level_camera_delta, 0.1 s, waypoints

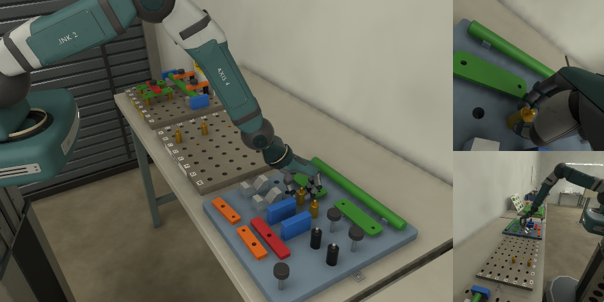R 157 621 733, 0 100 0, 99 0 11, 13, tips 16 34 123, 24 62 125, 6 61 125. Base. Camera 1529, -3 54 84, 100 6 0

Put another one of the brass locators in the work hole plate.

R500480500500500500487t501516495i498489497m500492497
